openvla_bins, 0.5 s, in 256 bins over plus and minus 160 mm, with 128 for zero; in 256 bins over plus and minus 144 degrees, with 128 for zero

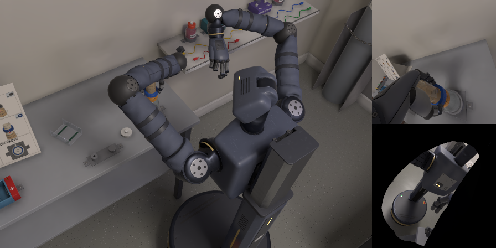R 135 -218 1461, -8 62 78, 26 77 -58, 44, tips 15 18 125, 23 76 125, 6 76 125, -10 40 66, -21 39 60. L -142 -149 1507, -8 62 78, 95 29 -13, 52, tips 15 -15 124, 21 -82 125, 4 -83 125, -12 -77 122, -27 -79 109. Base. Camera 2063, 8 -62 -78

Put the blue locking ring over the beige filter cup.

128 128 128 128 128 128 116 128 128 128 128 128 128 128 128 128 128 128 128 128 128 128 129 131 126 124 159 167 99 128 128 128 128 128 128 128 128 128 128 128 128 128 128 128 128 128 128
